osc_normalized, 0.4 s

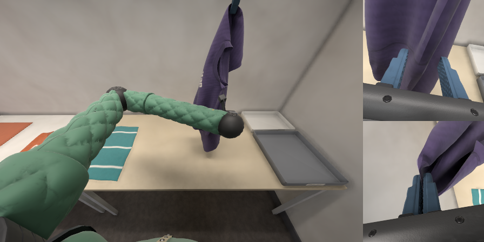R 750 -96 842, 60 0 -80, -80 0 -60, 3. L 664 -105 456, 92 5 -39, 5 -100 0, 45. Base. Camera 150 9 822, 75 10 -66, 13 -99 0

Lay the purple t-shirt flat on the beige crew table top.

[0.000, 0.000, 0.000, 0.000, 0.000, 0.000, 0.99, 0.106, -0.003, -0.043, 0.000, 0.000, 0.000, 0.19, 0.000, 0.000, 0.000]
